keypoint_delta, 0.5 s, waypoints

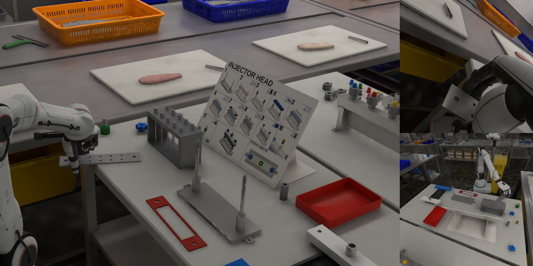R -368 967 1617, -2 99 15, -17 -15 97, 43, tips 21 35 177, 34 100 178, 9 99 178, -14 57 93, -30 55 85. Base. Camera 1811, 2 46 89, 100 -4 0

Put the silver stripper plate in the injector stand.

R500500500496496522504504477t501515497i499491498m500493498r500500493l501502494 B500500500
